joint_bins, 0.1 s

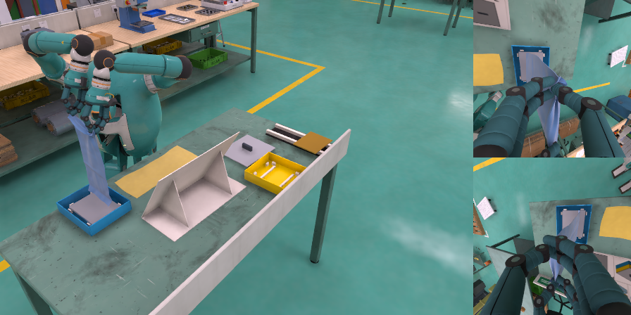R joints 141 21 -93 59 112 -99 -85, 474 57 414, 36 -23 -91, -77 48 -42, 0, tips 0 0 142, 12 -6 142, -12 -4 145. L joints 117 65 -77 85 -72 82 17, 540 157 386, 35 -23 -91, 77 -49 42, 0, tips 0 7 145, 12 -4 146, -12 -3 147. Torso joints 485. Base. Camera 1614 767 1052, -82 -9 -57, -10 99 0

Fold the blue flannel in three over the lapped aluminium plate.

128 128 128 128 128 128 128 1 128 128 128 128 128 128 128 128 128 128 128 128 128 128 128 128 0 128 128 128 128 128 128 128 128 128 128 128 128 128
